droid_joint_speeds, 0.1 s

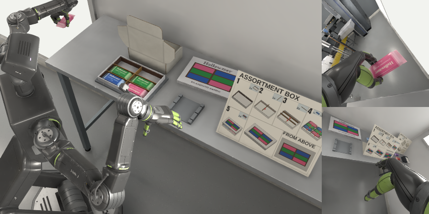R joints 98 73 -49 108 -94 105 -148, 408 -367 300, 0 0 -100, 100 0 0, 96, tips 15 -12 123, 21 106 124, 4 106 125, -13 107 122, -28 104 102. L joints 118 85 -120 73 57 -105 114, 308 714 68, -2 3 -100, 64 -76 -4, 43, tips 17 -17 124, 24 -75 125, 7 -75 125, -10 -43 56, -22 -42 51. Torso joints 379. Base. Camera 100 -1076 1329, 26 59 -76, 90 -44 -3

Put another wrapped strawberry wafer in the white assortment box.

[0.00, 0.00, 0.00, 0.00, 0.00, 0.00, 0.00, 0.00, 0.000, 0.000, 0.000, 0.000, 0.000, 0.000, 0.000, 0.000, 0.000, 0.000, 0.000, 0.000, 0.000, 0.000, 0.000, -0.04, 0.12, 0.11, 1.04, -0.36, -0.17, -0.31, 0.71, 0.000, 0.000, 0.000, 0.000, 0.000, 0.000, 0.000, 0.000, 0.000, 0.000, 0.000, 0.000, 0.000, 0.000, 0.000, 0.000, 0.000, 0.000, 0.00]
